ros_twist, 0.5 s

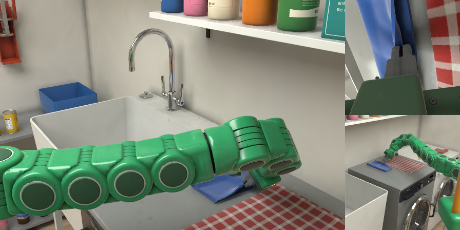R 754 541 332, -27 60 -75, 51 -57 -64, 3. Camera 712 -376 889, -17 91 -37, 98 18 -1

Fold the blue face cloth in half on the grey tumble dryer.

twist: {linear: {x: 0.003, y: -0.001, z: 0.001}, angular: {x: 0.00, y: 0.00, z: 0.00}}
gripper: {position: 0.028}
